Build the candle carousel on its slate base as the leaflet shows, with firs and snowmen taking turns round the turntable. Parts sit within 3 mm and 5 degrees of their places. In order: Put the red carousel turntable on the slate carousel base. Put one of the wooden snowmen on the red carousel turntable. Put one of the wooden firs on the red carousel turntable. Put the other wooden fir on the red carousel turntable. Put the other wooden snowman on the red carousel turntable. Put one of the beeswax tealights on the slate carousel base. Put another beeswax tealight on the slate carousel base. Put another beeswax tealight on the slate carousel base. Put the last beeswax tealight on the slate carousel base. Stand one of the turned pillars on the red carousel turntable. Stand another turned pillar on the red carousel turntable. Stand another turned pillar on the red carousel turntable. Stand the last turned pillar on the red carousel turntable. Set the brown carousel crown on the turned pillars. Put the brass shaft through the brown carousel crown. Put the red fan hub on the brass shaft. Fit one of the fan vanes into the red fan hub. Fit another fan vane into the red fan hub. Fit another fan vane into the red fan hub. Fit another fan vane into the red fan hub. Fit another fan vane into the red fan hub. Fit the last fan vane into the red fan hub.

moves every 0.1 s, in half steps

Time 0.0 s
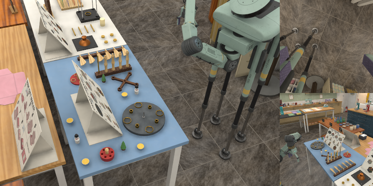C544 R584798706500600500432500573120e579774624

hold
R500494500
R500480500e500482500
R500466500e500464500
R500458500e499454498
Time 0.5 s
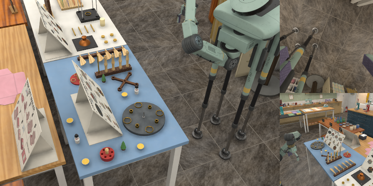C544 R584794706500600500432500573120e579771624

R500466500e499462498
R500480500
hold
hold
hold
hold
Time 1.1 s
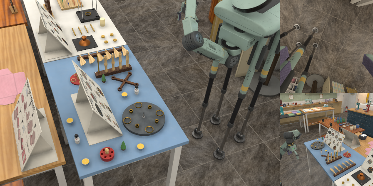C544 R584790706500600500432500573120e579766624

B504499497
B512496491
B523491483
B534486475
B544482468
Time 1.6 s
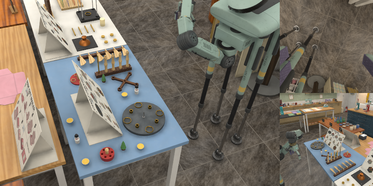C544 R576790708500600500435500576120e568766626

B552480462
B558477458
B563475454
B563474453
B563474453
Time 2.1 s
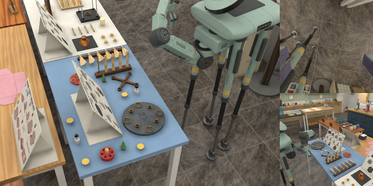C544 R549790714500600500448500585120e529766634

B561475454
B558476457
B551479462
B543483468
B534487475
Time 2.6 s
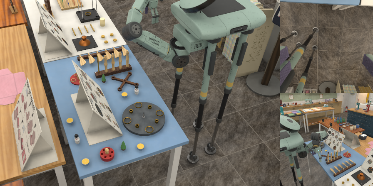C544 R524790725500600500461500592120e492766649

B524491482
B513495490
hold
hold
hold
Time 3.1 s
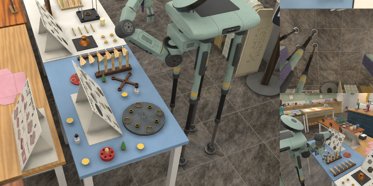C544 R519790728500600500464500593120e484766653

hold
hold
hold
hold
R482502488500494500500
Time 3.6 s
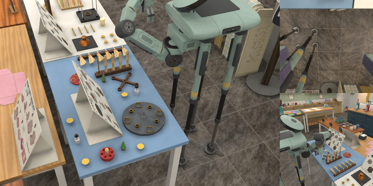C544 R518790728500600500464500593120e484766653

R465504475500488500500
R448504464500484500500
R441506460500480500500
R435506454500478500500
R429504449500476500500
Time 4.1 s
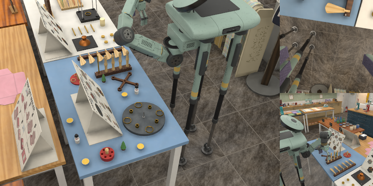C544 R504791718500600500449500586120e483770641

R425502446498476501500
R425502446498476501500e510514441
R429504449498476501500e517506441
R428504447500474500500e521502441
R428506447500476500500e523502447
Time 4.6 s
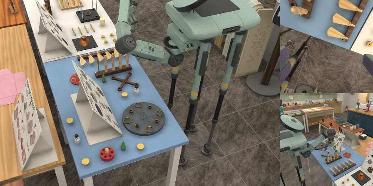C544 R484792704501600500431500572120e485774626

R426506448498476501500e523500454
R427506450498476501500e520500461
R426506448499474503500e519502464
R426504448499476503500e518502469
R424502449498476501500e516500477
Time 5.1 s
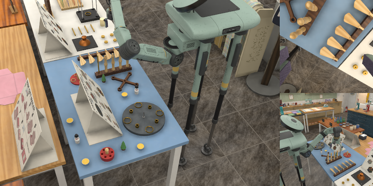C544 R465793690500600500417500556120e490775616

R427500450500476500500e514498481
R431502449501476502500e511498484
R430504447499476503500e508500487
R430506450498476501500e504500495
R427510450498476501500
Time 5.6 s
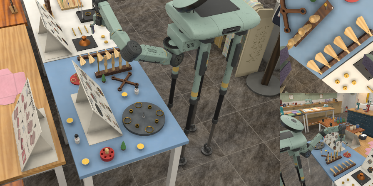C544 R448794678501600500408501538120e493775612

R427516450499476503500
R431522449499478503500
R432526451500478500500
R432530451500478500500
R431532449499476503500
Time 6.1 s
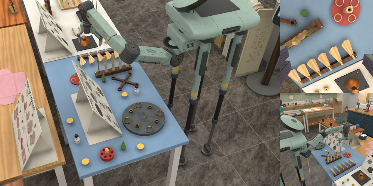C544 R430800665501600500402501519120e491778612

R431532449499476503500
R435532451499478503500
R438530456498480501500
R447524463498484501500
R458518472499486503500
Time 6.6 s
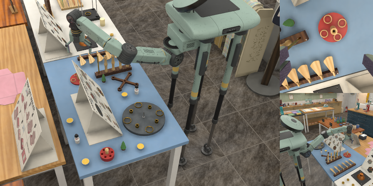C544 R413808652501600500400501498120e487782615

R468514480499490503500
R482508490
hold
hold
hold
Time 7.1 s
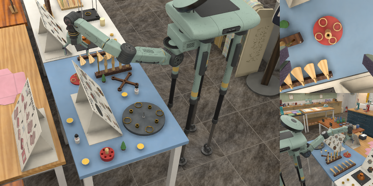C544 R410809650500600500400500495120e486783616

hold
hold
R500510500500498500490
R500522500500498500474
R498536497
R495544496500500500460
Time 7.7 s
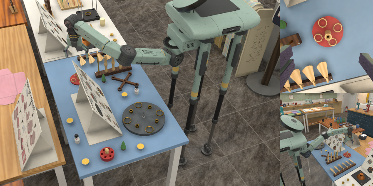C544 R409815650500600500400500494107e486785614

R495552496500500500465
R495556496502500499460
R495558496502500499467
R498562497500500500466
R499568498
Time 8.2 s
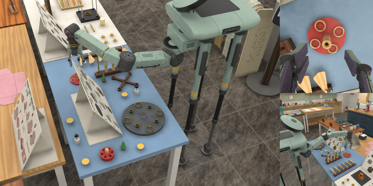C544 R408830649500600500400500494061e486792610

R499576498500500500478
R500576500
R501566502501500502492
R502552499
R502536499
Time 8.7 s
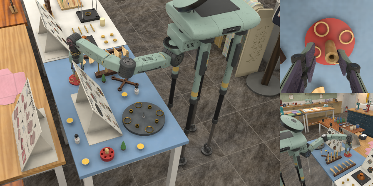C544 R408844649498600500400498494041e486800606

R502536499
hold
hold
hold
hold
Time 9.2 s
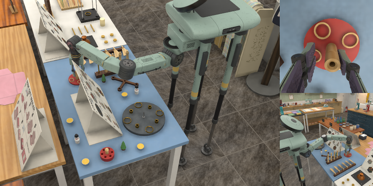C544 R408848649499600500400499494040e486802605

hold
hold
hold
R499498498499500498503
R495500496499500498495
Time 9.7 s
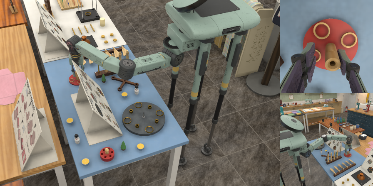C544 R408848649500600500400500494040e486802605

R492500495
R491500494500500500492
R492500495
R495500496
hold
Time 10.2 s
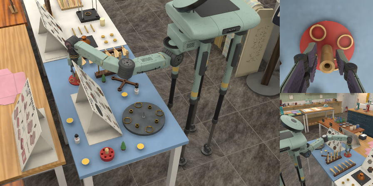C544 R406848647500600500400500494034e485802607

R499500498
hold
hold
R500500500500500500466
hold
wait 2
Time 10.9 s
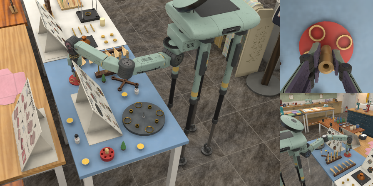C544 R406848647500600500400500494020e485802607

hold
hold
hold
hold
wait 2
R500482500
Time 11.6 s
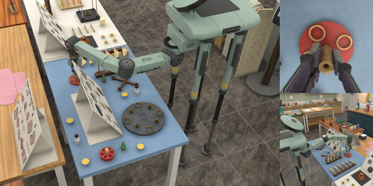C544 R406848647500600500400500494020e485802607

R497462499
R497440499
R500432500
R502424503
R505418504
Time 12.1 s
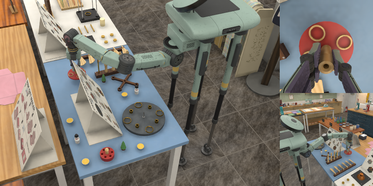C544 R406834647500600500400500494020e485794610

R506416506
R508418505
R512418507
R517420508
R519422507
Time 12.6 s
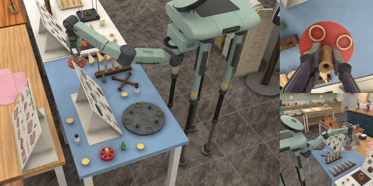C544 R409812649500600500400500494020e486784615

R522428505500502500500
R536446501
R552462495500504500500
R566480488499504498500
R574488486501506497500
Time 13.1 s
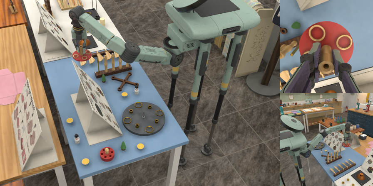C544 R420800648500600499400500497020e492777611

R578496485
R579498482502506499500e546510442
R579500478
R574500471501504497500
R569506460501504497500
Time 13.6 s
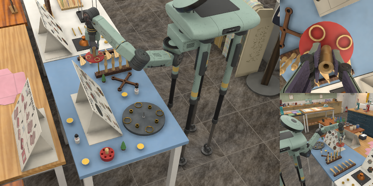C544 R440799643499600500400499501020e505778596

R563510450501504497500e567500449
R557512444501504497500e575488454
R556510443e573496458
R556510443500504500500e569506460
R556514440e580498465
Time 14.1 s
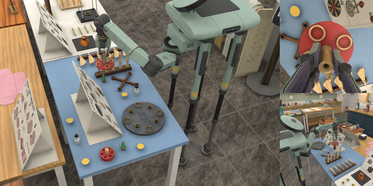C544 R454801631500600500400500504020e523779584

R555514438501504497500e580498470
R555514438
R554514439501504497500e571516473
R552514440500504500500e579500482
R556512443e578502485
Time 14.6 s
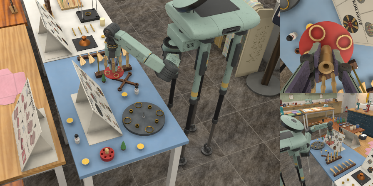C544 R469805613500600500400500508020e543780577

R557512441500502500500e577510486
R556510443499504498500e578502495
R557510441499504498500e581498500
R558508443e578500502
R557510441500502500500e579496508
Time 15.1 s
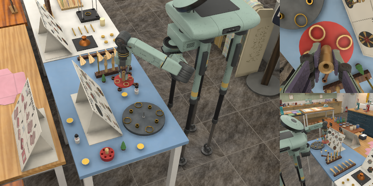C544 R484808598500600500401500511020e564781575

R555510441500504500500e570502509
R553512442499504498500e564514506
R554518439499504498500e565506513
R552524440e565504515
R549526442500502500500e554516510
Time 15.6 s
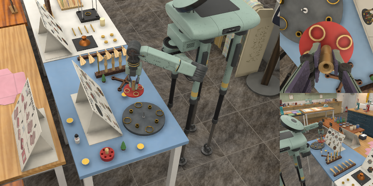C544 R498813582501600500401501514020e582783578

R541532442500502500500e550512511
R537536440500502500500e546502516
R537538440e539508513
R535536447500502500500
R527532454
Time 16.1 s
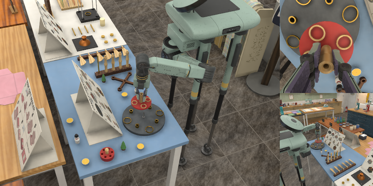C544 R507821569500600500401500515020e593787580

R522526464499502498500
R516520473e517498508
R509510485e511490510
Re506492506
hold
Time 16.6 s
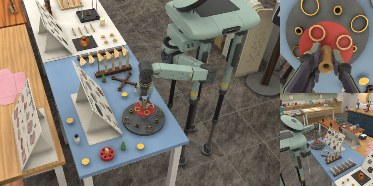C544 R512826561501600500401501516020e596788581

hold
hold
R498506501
R497510499
R497512499
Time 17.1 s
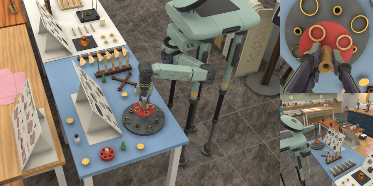C544 R511827561501600500401501516020e596788581

R499510498501500502500
R500510500
R500512500
R498512501
R499512498
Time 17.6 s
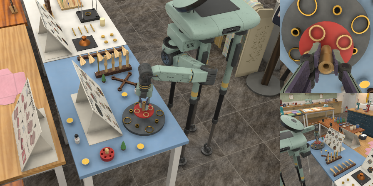C544 R511830561500600500401500516020e597790580

R499512498
R500512500
R500512500
R500512500
R500510500
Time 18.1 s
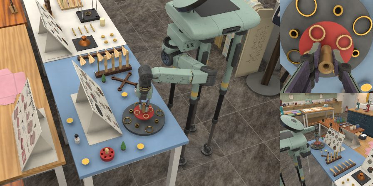C544 R511833561500600500401500516020e597792580

R500512500
R498514501
R498512501
R498510501
R497512499
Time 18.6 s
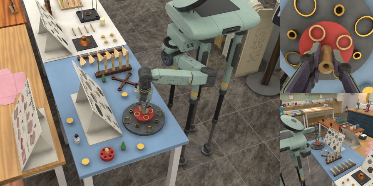C544 R511837561501600500401501516020e597793580

R499512498
R500512500
R500512500
R500512500
R499512498
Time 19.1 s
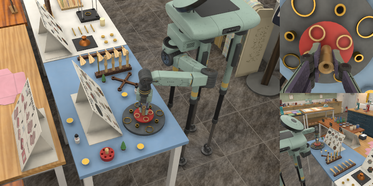C544 R511840561500600500401500516020e598795579

R499512498
R499512498
R499512498498500501500
R499510498
R499512498
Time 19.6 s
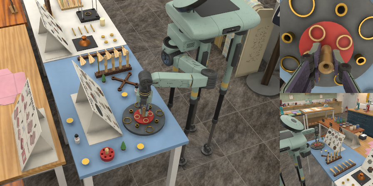C544 R511843561500600500401500516020e598796579

R499512498
R500512500
R499500498
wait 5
R499502498
hold
R499504498
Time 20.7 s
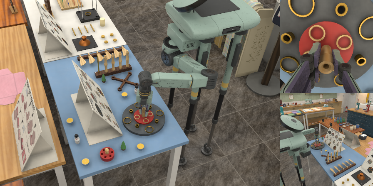C544 R511843561500600500401500516020e598797579

R499506498
R500508500
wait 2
R500506500500500500530
R500504500
hold
R502498499
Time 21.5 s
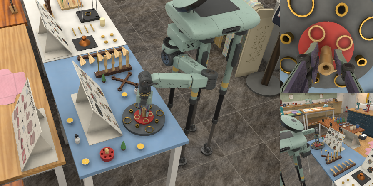C544 R511844561500600500401500516032e599797579

hold
R500498500
R500490500
R498478501
R498466501
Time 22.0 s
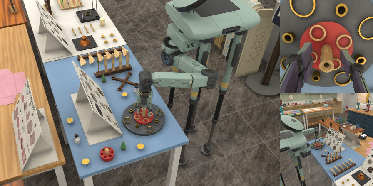C544 R511841561500600500401500516050e598796579

R498458501
R500456500
R500456500
R501466502
R500476500
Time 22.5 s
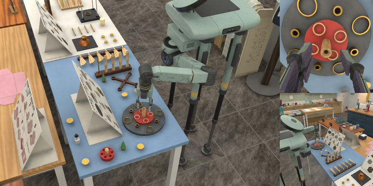C544 R511831561500600500401500516050e597791580

R502488499
hold
hold
hold
R499500517500508500505
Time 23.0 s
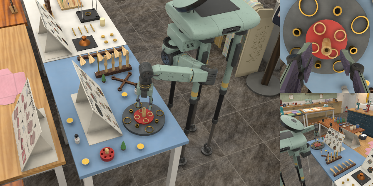C544 R511829561500600500401500516050e597790580

R498498537500516500504
R496494557500522500500
R496492567502526499503
R494492575502530499500
R493494581502532499504
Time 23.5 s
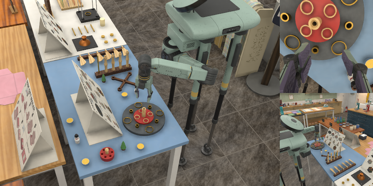C544 R511828576500600500407500536057e597790581

R491496582500532500500e492492498
R491498582500532500503
R487504580502532499500
R482512576502532499504
R478520576503534501500
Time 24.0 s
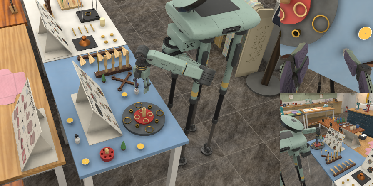C544 R507829598501600499423501563066e593789579

R477522575503532501503e461502484
R481520570503530501500
R486518559502526499500
R485514548500520500500
R488512536500516500500
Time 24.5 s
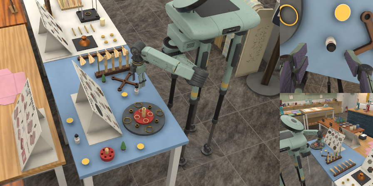C544 R503833613501600499438501579069e583789575

R493506519
R497502507503502501505
R500500500
hold
R500500500500500500496
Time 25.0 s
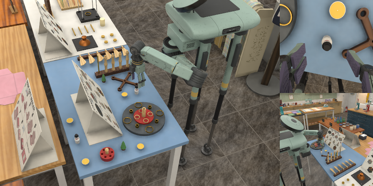C544 R502834616500600500441500581074e581790574

hold
hold
R500508500500500500486
R498518501
R498528501
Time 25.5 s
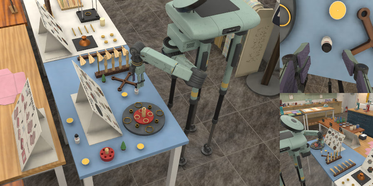C544 R502836616501600500441500581056e580790574

R500532500
R499536498498500501500e505512497
R499540498e505512497
R500540500e502512496
R501538502
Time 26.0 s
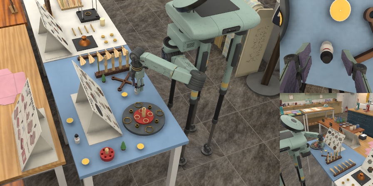C544 R502846616500600500441501581056e581794573

R501534502
R501530502
R500522500
R500516500
hold
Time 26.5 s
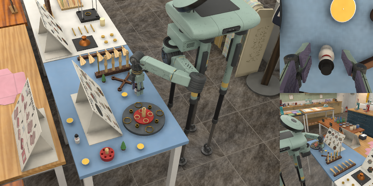C544 R502853616500600500441500581056e581797572

R500504500
hold
hold
R500500500500500500464
hold
hold
